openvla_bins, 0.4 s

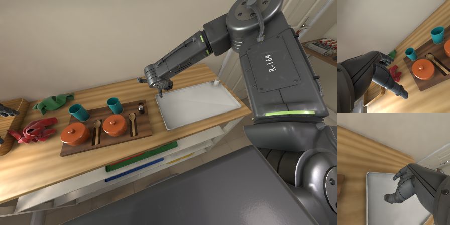R -29 -109 610, -1 57 82, 35 -77 54, 30, tips 12 10 104, 12 68 105, 5 37 62, -8 34 55, -18 33 50. L -477 39 331, 0 57 82, 34 77 -54, 81, tips 13 10 103, 18 -89 104, 3 -90 105, -11 -90 102, -24 -88 86. Base. Head -20 55. Camera 1405, 0 -57 -82

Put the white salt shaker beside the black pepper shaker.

188 107 146 128 130 132 95 128 128 128 128 128 128 128 128 128 128 128 128 128 128 128 128 128 128 128 128 128 255 128 128 128 128 128 128 128 128 128 128 128 128 128 128 128 128 128 128 128 128
